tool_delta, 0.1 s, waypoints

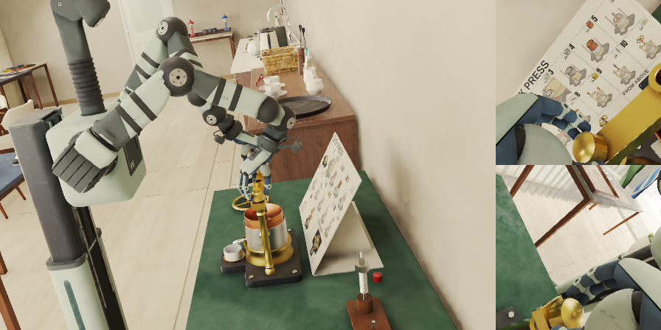R -52 497 1132, 0 100 0, -95 0 -32, 31, tips 12 17 104, 20 61 105, 5 61 105, -9 33 55. L -49 498 1333, 0 100 0, -100 0 -8, 31, tips 13 -17 105, 20 -60 106, 5 -61 105, -8 -34 55. Base. Camera 759, -5 34 94, 99 15 0

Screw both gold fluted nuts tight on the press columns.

R500500500500500501492t500503500i500495500m501495500r500501500 L500501500500500500491t500496500i500506500m500505500r500500499 B500500500
